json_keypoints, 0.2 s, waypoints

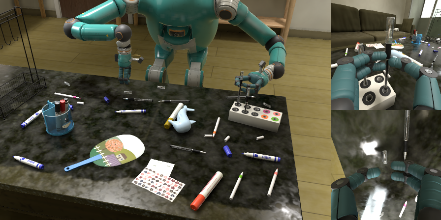R 487 -167 517, -1 0 -100, 100 7 -1, 18, tips 0 -18 129, 12 17 130, -12 17 130. L 553 341 589, 77 -64 0, -64 -77 0, 3, tips 0 13 129, 12 -7 130, -12 -7 130. Base. Camera 1755 290 1277, -81 -17 -57, -21 98 0
{"right": {"points": [487.6, -166.0, 636.7, 468.0, -167.9, 516.8, 505.9, -165.2, 516.6], "thumb": [0.0, -18.4, 129.3], "index": [11.5, 16.6, 130.3], "middle": [-11.5, 16.8, 130.5]}, "left": {"points": [460.8, 418.1, 588.9, 545.6, 332.5, 589.3, 560.2, 350.0, 589.3], "thumb": [0.0, 12.9, 129.3], "index": [11.5, -7.0, 129.8], "middle": [-11.5, -7.0, 129.8]}, "base": [0.0, 0.0, 0.000]}

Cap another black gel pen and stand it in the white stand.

{"right": {"points": [487.6, -166.0, 636.7, 467.9, -167.9, 516.8, 506.2, -165.2, 516.6], "thumb": [0.0, -18.5, 129.3], "index": [11.5, 16.9, 130.5], "middle": [-11.5, 17.3, 130.7]}, "left": {"points": [460.5, 419.3, 585.2, 546.3, 334.7, 585.5, 559.1, 350.1, 585.6], "thumb": [0.0, -0.7, 121.5], "index": [11.5, 5.8, 120.8], "middle": [-11.5, 6.8, 119.8]}}
